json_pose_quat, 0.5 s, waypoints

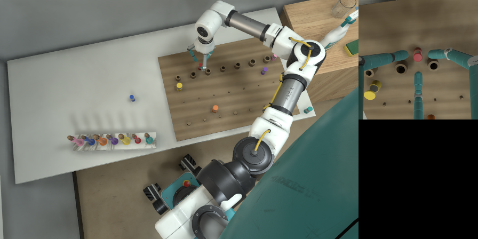R 485 -440 77, 0 0 -100, -88 -47 0, 40, tips 0 -26 200, 23 13 200, -23 13 200. Base. Camera 91 1 1212, 20 -16 -97, -62 -79 0
{"arm": {"position": [0.485, -0.440, 0.077], "rotation": [0.002, -0.857, 0.516, -0.001], "gripper": 0.040, "thumb": [0.000, -0.026, 0.200], "index": [0.023, 0.013, 0.200], "middle": [-0.023, 0.013, 0.200]}, "base": [0.000, 0.000, 0.000]}

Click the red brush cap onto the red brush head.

{"arm": {"position": [0.485, -0.439, 0.058], "thumb": [0.000, -0.026, 0.199]}}
